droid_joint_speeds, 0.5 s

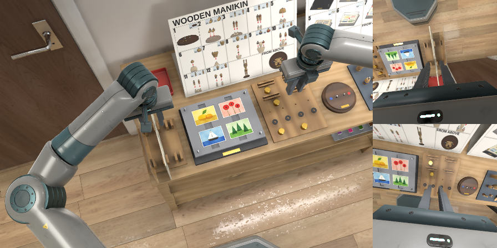R joints 103 44 -108 98 98 -79 51, 629 -273 168, 0 0 -100, 1 -100 0, 22. L joints 89 34 -77 98 91 -102 -116, 621 170 233, 0 0 -100, 0 100 0, 32. Torso joints 670. Base. Camera 218 136 1233, 35 -5 -94, -28 -96 -5

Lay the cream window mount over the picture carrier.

[0.01, 0.00, 0.00, 0.00, 0.01, -0.01, 0.00, 0.83, -0.08, 0.01, -0.07, 0.01, -0.08, 0.11, -0.01, 0.75, -0.005, 0.000, 0.000, 0.000]
